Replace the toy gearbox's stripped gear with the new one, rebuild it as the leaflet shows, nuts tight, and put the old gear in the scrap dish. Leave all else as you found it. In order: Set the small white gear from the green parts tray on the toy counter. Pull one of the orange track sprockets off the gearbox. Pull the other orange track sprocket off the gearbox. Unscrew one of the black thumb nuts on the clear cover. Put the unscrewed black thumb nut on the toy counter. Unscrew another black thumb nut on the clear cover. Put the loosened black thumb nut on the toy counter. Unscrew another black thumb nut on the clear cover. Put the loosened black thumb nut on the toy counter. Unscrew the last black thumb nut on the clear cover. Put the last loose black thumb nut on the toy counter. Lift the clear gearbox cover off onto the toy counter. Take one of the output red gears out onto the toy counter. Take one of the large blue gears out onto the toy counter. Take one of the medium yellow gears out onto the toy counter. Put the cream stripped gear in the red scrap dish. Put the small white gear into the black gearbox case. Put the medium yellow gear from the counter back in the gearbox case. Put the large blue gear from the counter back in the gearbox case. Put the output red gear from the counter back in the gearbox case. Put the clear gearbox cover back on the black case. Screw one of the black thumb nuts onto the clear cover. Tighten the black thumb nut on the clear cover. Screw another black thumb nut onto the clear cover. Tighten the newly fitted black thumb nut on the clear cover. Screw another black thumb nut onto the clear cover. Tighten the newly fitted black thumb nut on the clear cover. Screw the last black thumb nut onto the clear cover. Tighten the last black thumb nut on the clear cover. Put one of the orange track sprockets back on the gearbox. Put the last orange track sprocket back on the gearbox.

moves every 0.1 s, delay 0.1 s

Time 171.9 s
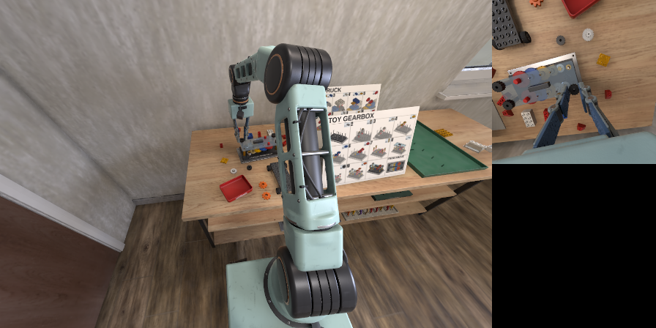C548 R491622406499600497406498465023e518528328 E492548

R499499500500451501500
R499499500500451501500
R499498500500451501500
R499498501500451501500
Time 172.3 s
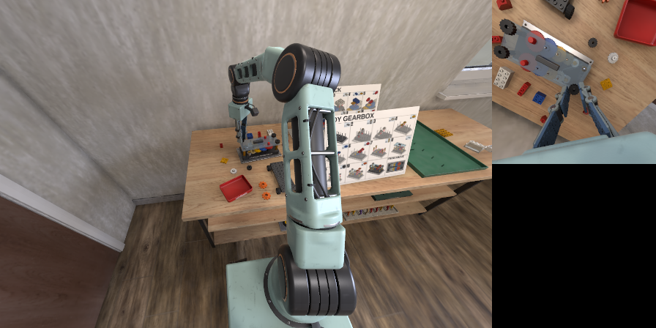C548 R492622406501600497456498410023e522529329 E492548

R499498501500451501500
R499498501500451501500
R499498500500451501500
R499498500500452500500
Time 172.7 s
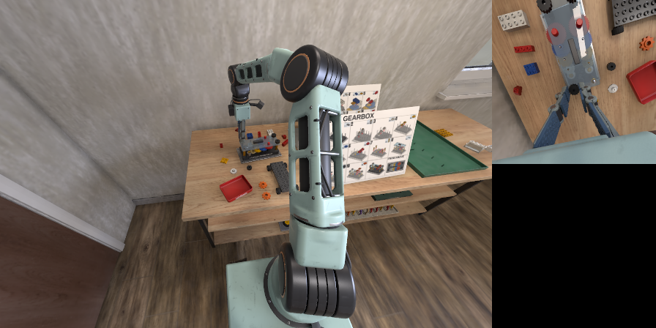C548 R493622407502600499529498404023e527530331 E492548

R499498500500451500500
R499498500500451501500e514507505
R499498500499451501500
R499498500500452500500
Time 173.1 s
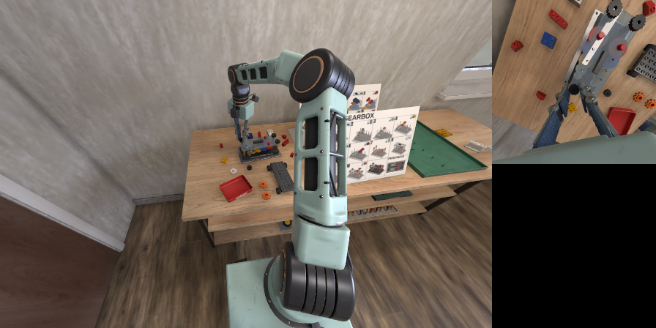C548 R493622408503600501587498450023e532532332 E492548

R499498500500454500500
R499498500500460500500
R499498500500467500500
R499498500500476500500
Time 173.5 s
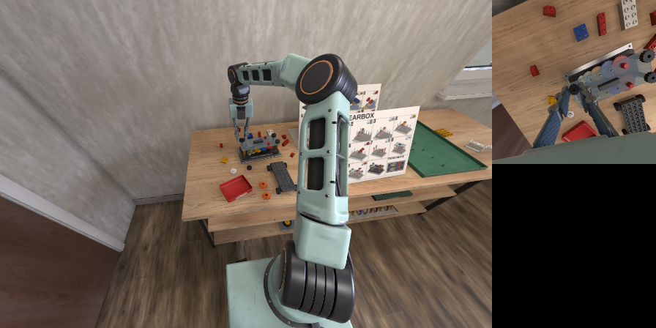C548 R492622408502600502599498514023e536535334 E492548

R500498500500485500500
R500498500500493500500
hold
R500498500500500500500
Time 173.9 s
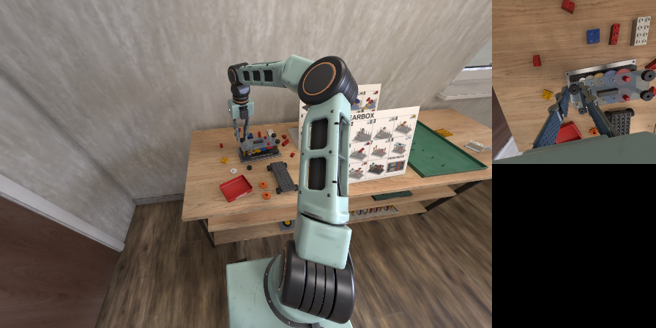C548 R492622408501600502594498533023e538536334 E492548

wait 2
R499498500500500500515
R499498500500500500509
hold
R501501500
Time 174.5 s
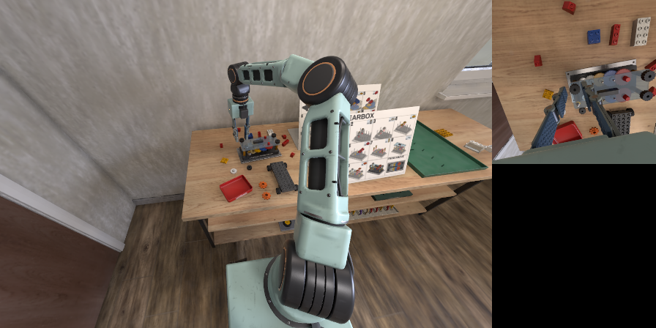C548 R491621409501600502594498533032e538536335 E492548

hold
hold
hold
R500500500500505500500
R500500500500512500500
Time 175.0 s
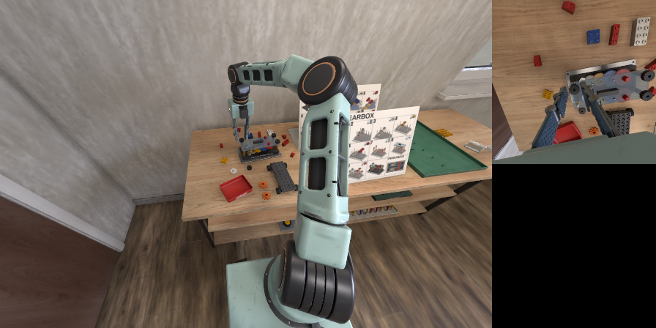C548 R492622409501600502594498533033e538536335 E492548

R500500500500520500500
R500500500500528500500
R500500500500538500500
R500500499500545500500
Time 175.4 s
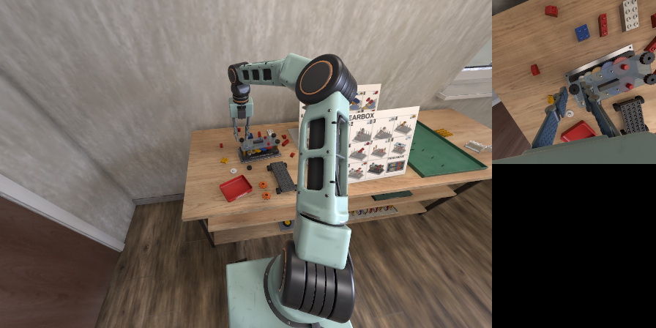C548 R492622409502600502600498504033e536535334 E492548

R500499499500548500500e492494497
R500500500500549500500
R500500501500548500500
R499500500500548500500
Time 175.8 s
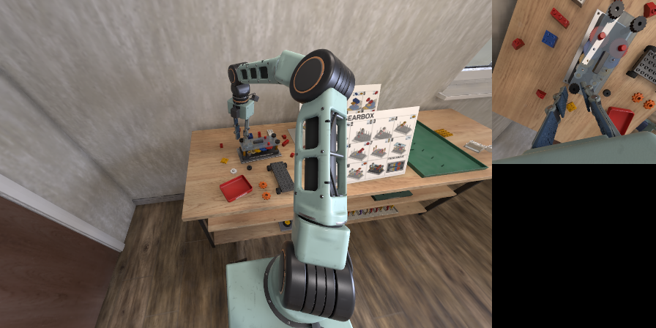C548 R493622408502600500578498437033e532532332 E492548

R500500500500549500500
R501500499500549500500
R500499499500548500500
R500499500500549500500
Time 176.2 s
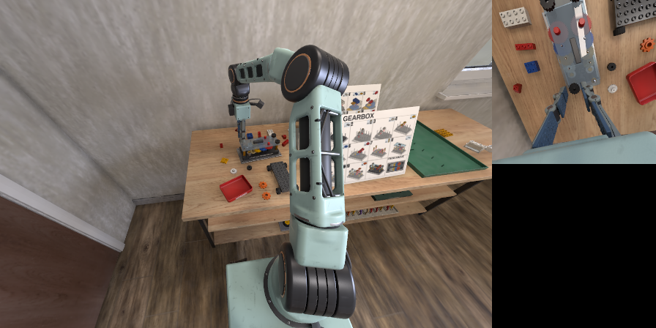C548 R493622407502600499515498401033e527530330 E492548

R500500500500550500500
R500500500500550500500
R500500500499548500500
R500501500499548500500
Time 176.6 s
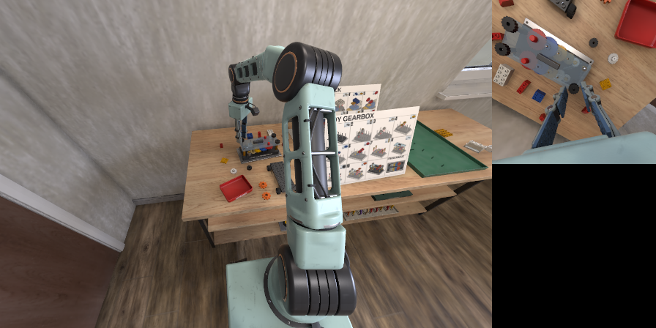C548 R492622406500600498442498418033e522528329 E492548

R500501500500549500500
R499500499500550500500e492498497
R500500500500549500500
R501500500500548500500
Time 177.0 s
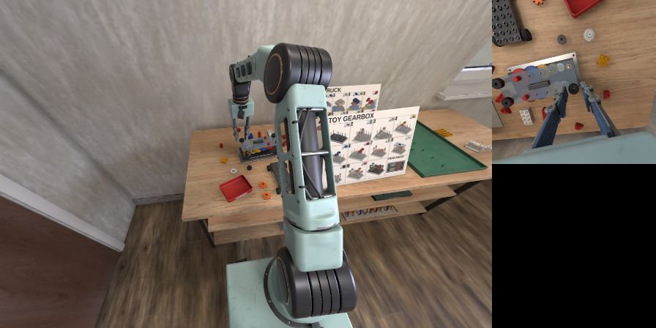C548 R491622406498600498402498480033e518527328 E492548

R499500500500549500500
R500500500500549500500
R500500500500549500500
R500500500500548499500
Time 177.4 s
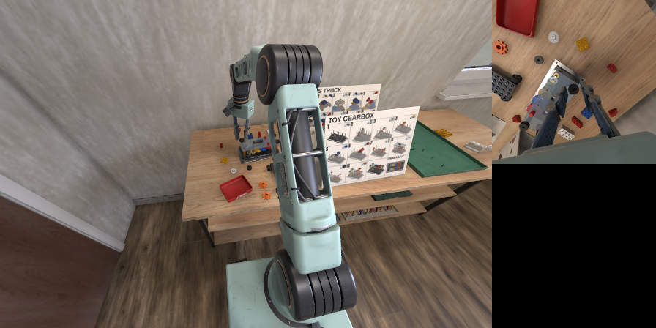C548 R490622407497600499415498552033e513527327 E492548

R500500500500548499500
R500501500500549500500
R500500500500549500500
R500501500500548500500
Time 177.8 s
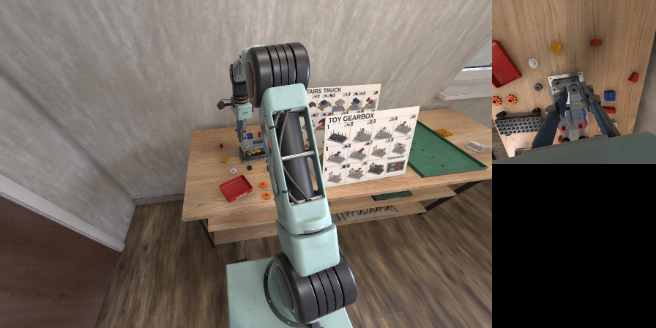C548 R490622408498600501473498596032e508527325 E492548

R500501500500549500500
R500500500500548500500
R499499500500548500500
R500500500500546500500
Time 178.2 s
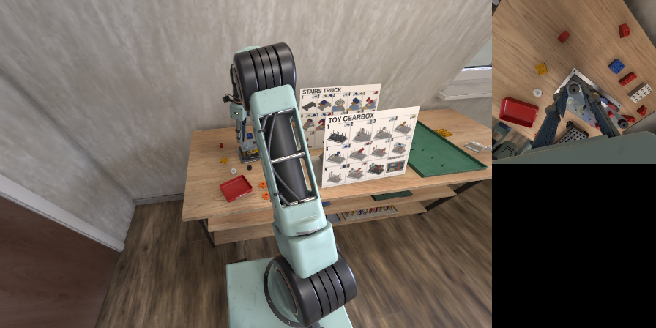C548 R491622408499600502546499589033e503527324 E492548

R500500500500541500500
R500500500500533500500e495500498
R500500500500523499500
R501500500500514499500
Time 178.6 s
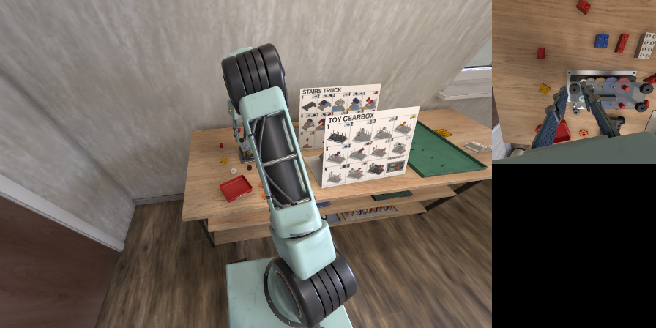C548 R491622408500600502589499545033e499528323 E492548

R500500500500507500500
hold
R500500500500500500500
hold
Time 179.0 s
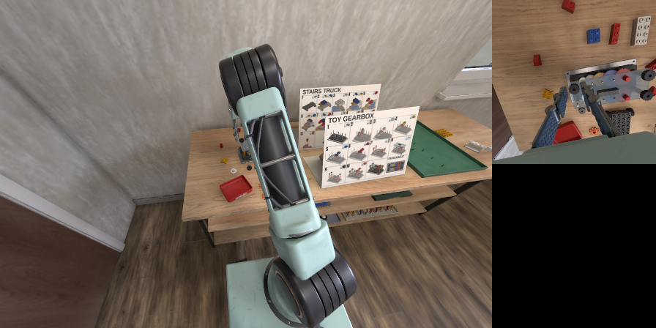C548 R492622408501600502594498533033e498528323 E492548

hold
R500500500500500500477
hold
hold
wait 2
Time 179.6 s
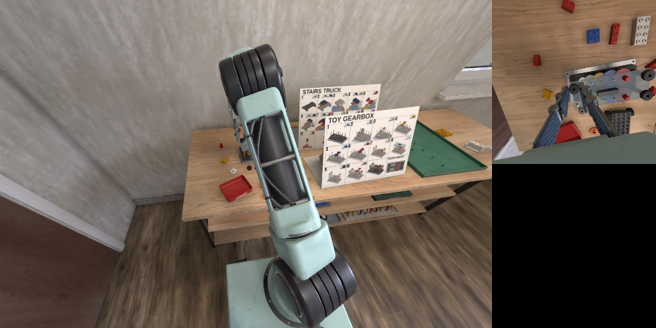C548 R492622408501600502594498533024e498528323 E492548

hold
hold
hold
R500500500500495500500
R500500500500489500500
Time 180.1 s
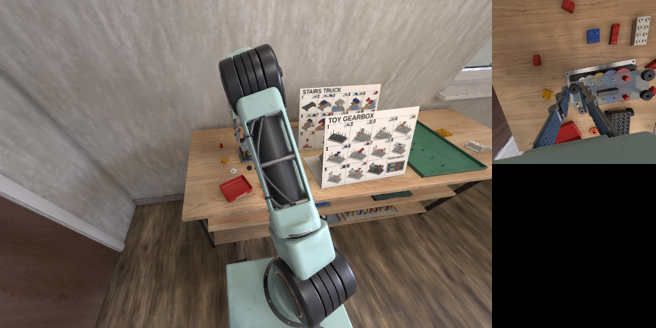C548 R492622408501600502594498534023e498528323 E492548

R500500500500480500500
R500500500500471500500
R500500500500462500500
R500500500500456500500
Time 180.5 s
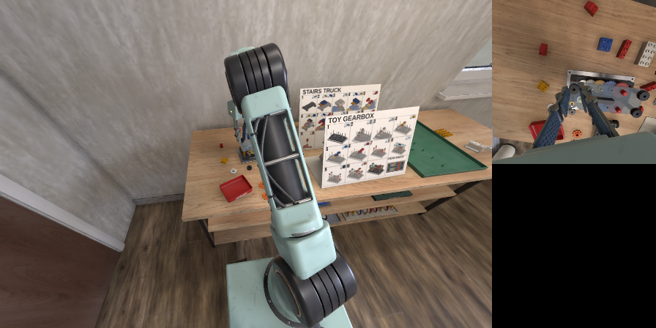C548 R491622408501600502576498565023e500528324 E492548

R500499500500452500500
R500499500500451500500
R500499500500452501500
R500500500500452501500
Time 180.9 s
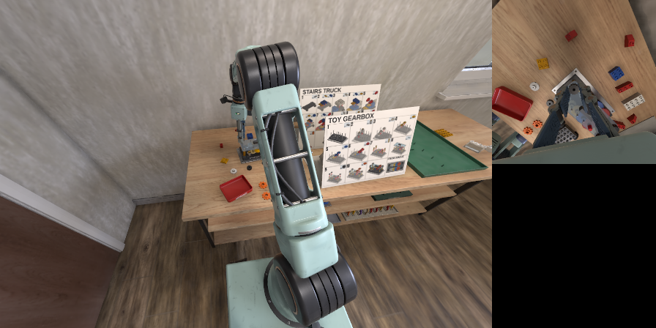C548 R490622408499600502513498599023e505527324 E492548

R500500500500452500500
R500500500500452500500
R500500500499451500500
R500500500500451500500
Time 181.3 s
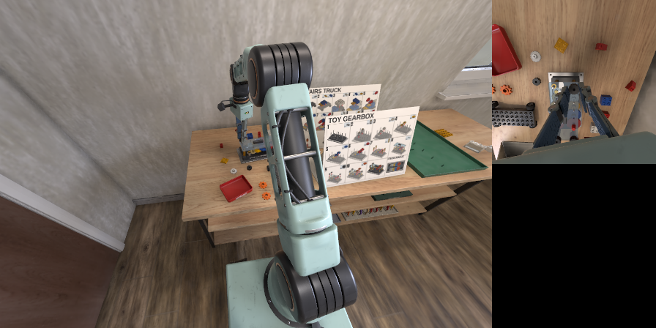C548 R490622407498600501442498581023e509526325 E492548

R500500501500452500500
R500500501500452500500e514503504
R500501500500451500500
R500500500500451501500
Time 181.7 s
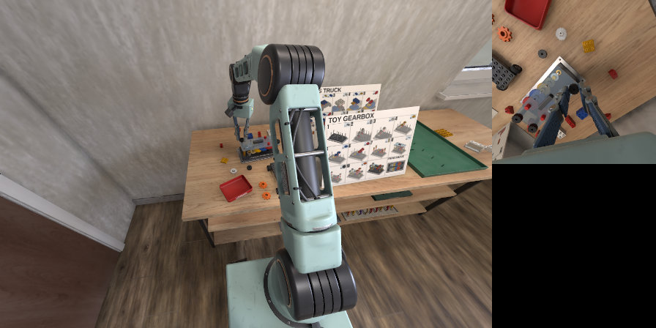C548 R491622406498600499402498520023e514527327 E492548

R499499500500451500500
R500500500500451500500
R500500500500452500500
R500500500500451500500
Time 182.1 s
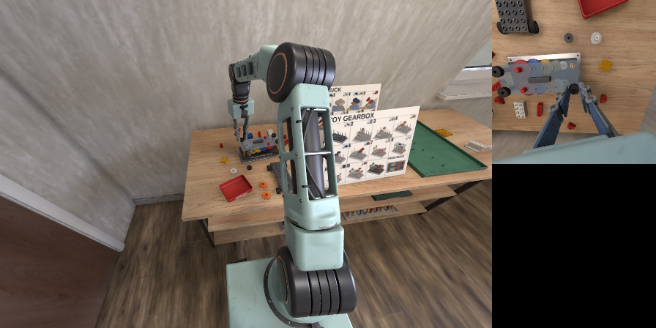C548 R491621406499600498415498447023e519527328 E492548

R500500500500452500500
R500500500500451500500
R500500500500451500500
R500500500500451500500
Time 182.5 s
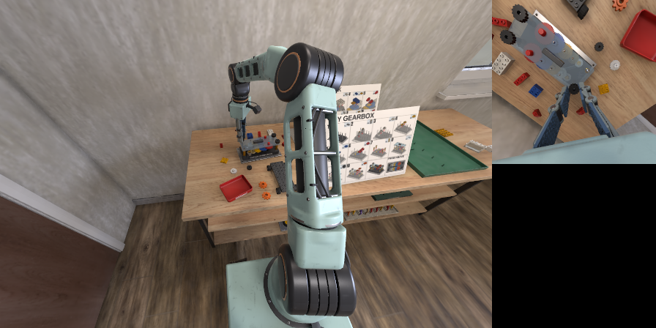C548 R492621406501600498473498404023e524529329 E492548

R500500500500451500500
R499500500500451500500
R499500500500451500500
R500500500500451500500
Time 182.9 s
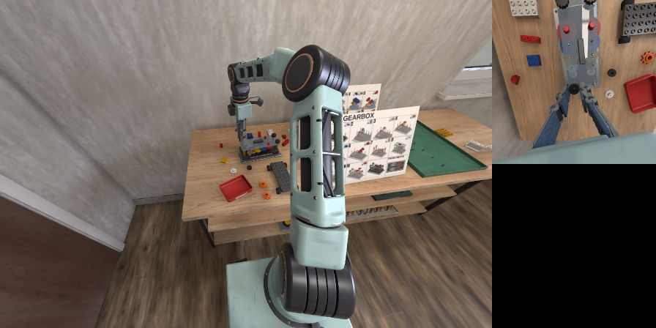C548 R492621407503600499547498412023e528530331 E492548

R500499500500451500500e514506505
R500499500500451500500
R501500500500452500500
R500500500500454500500
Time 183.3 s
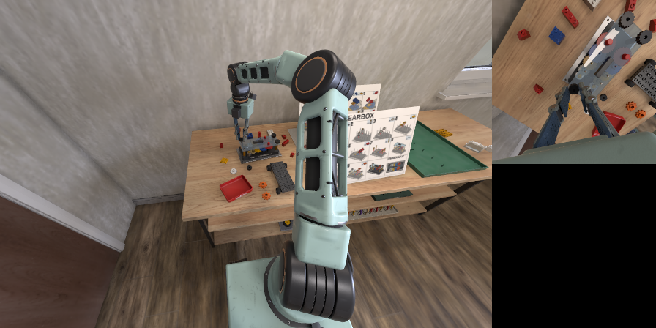C548 R492621408503600501594498467023e533533333 E492548

R500500500499460500500
R500500500500467500500
R500500500500476500500
R499500500500485500500
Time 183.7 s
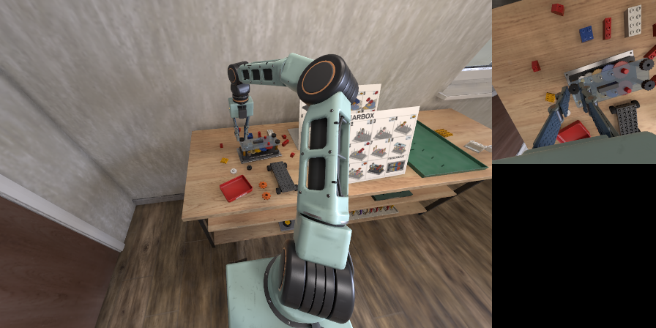C548 R492621408502600502597498523023e537535334 E492548

R499500501500493500500
hold
R500500500
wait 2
R501500500500500500514
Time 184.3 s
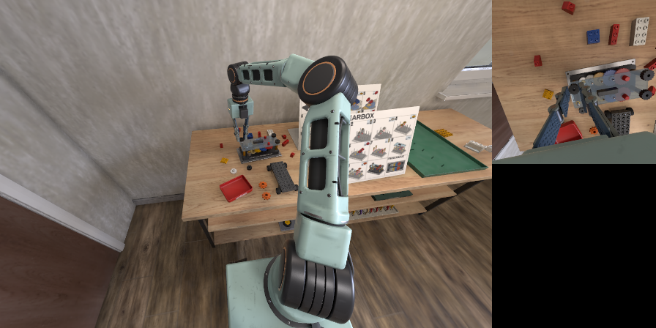C548 R491621408501600502595498532023e538536334 E492548

R500500500500500500510
R500500500
hold
hold
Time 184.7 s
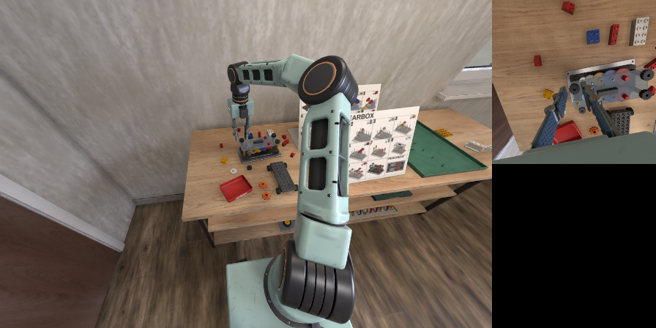C548 R491621408501600502595498532033e538536334 E492548

hold
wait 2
R500500500500505500500
R500500500500511500500
R500500500500520500500
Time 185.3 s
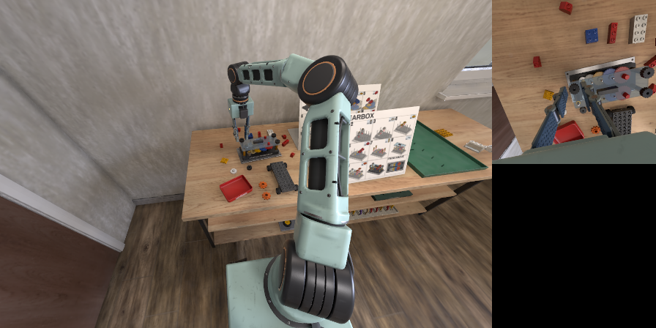C548 R492621408502600502596498527033e538536334 E492548

R500500500500529500500
R499500500500538500500
R500500500500544500500
R500500500500547500500
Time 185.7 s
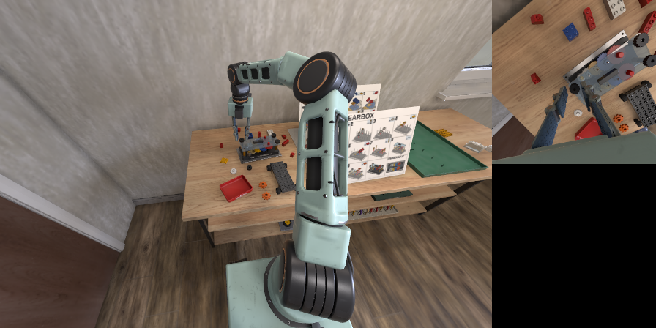C548 R492621408502600501598498479033e535534333 E492548

R500500500500549500500
R499500500500548500500
R500500500500549500500e493496497
R500501500500549500500
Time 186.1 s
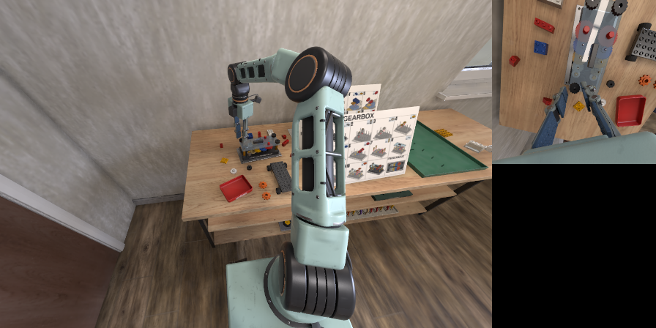C548 R492621407502600499557498418033e530531332 E492548

R501501500500548500500
R500500500500549500500
R500500500500549500500
R500500500500550500500
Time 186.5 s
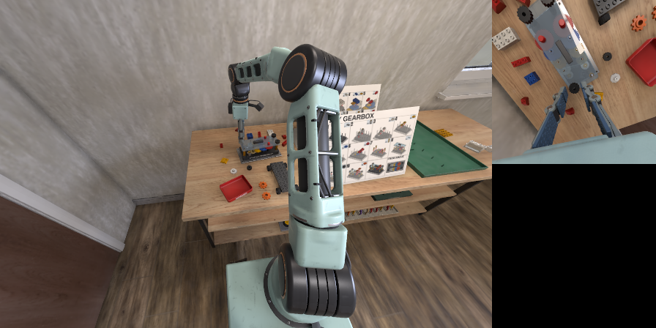C548 R492622407501600498486498401033e526529330 E492548

R499500500500549500500
R500500499500548500500
R501500499500548500500
R500500500500549500500
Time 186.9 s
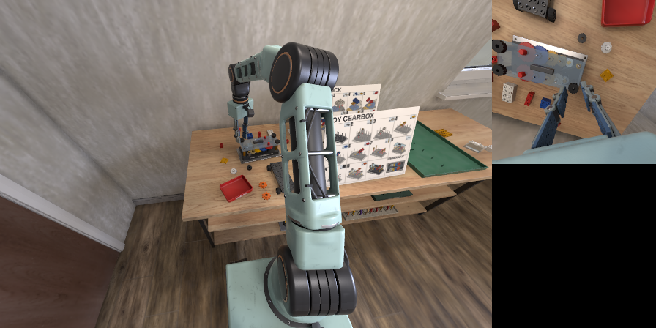C548 R491622406499600498422498437033e521528329 E492548

R499500501500549500500
R500500500500548500500
R501500500500549500500
R500500500500549500500
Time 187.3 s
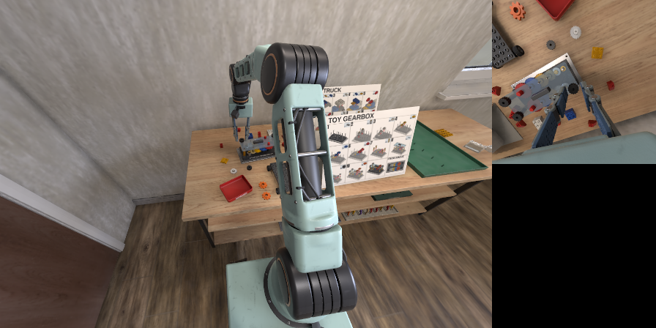C548 R491622406498600499400498507033e516527327 E492548

R500500500500549500500
R500500500500549500500
R500500500500549500500e493501498
R500500500500549500500
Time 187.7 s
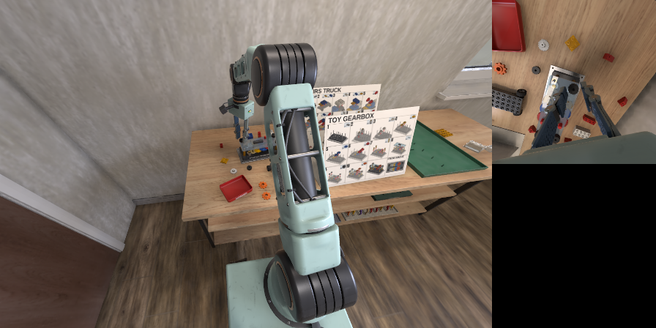C548 R490622407497600501432498574033e511526326 E492548

R500500500500548500500
R500500500500549500500
R500501500500550500500
R501501500500549500500
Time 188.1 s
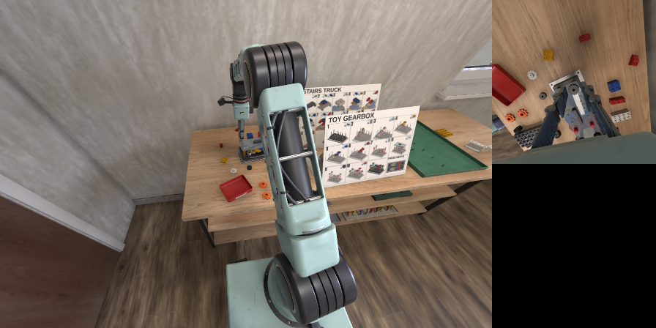C548 R490621408498600502501498600033e507526325 E492548

R500500500500548500500
R500500500500548500500
R500500500500547500500
R500500500500541500500
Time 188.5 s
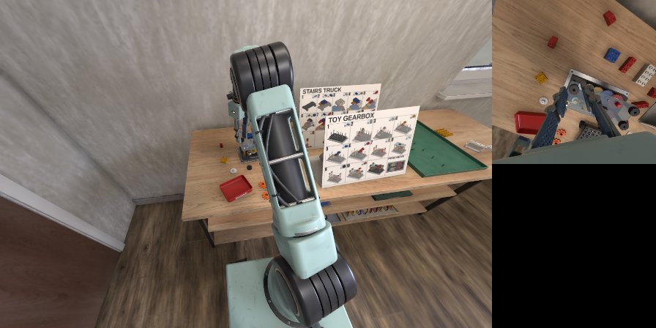C548 R491622408500600503568498573033e502527324 E492548

R500500500500533500500
R500500500500523500500
R500501500500515500500
R500501500500507500500
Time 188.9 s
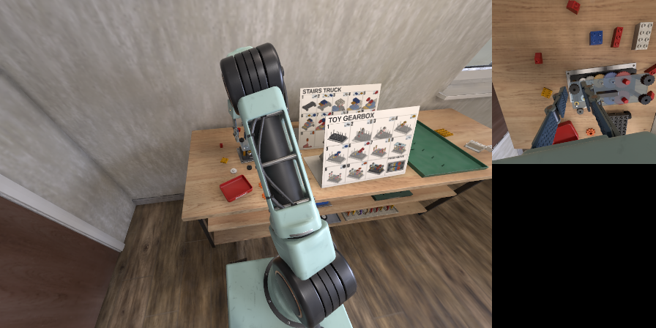C548 R492621408501600502593498536033e499528323 E492548

hold
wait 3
R500500500500500500477
hold
hold
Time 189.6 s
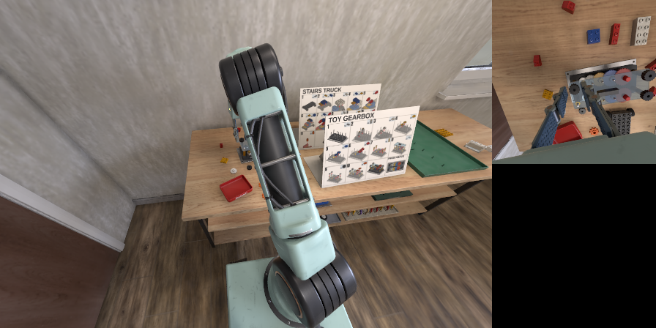C548 R492622408501600502595498533033e498528323 E492548

hold
hold
hold
hold
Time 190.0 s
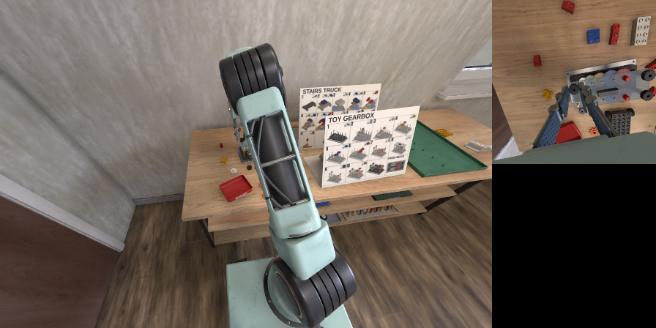C548 R492622408501600502595498533023e498528323 E492548

hold
R500500500500495500500
R500500500500488500500
R500499500500480500500
R500499500500472500500
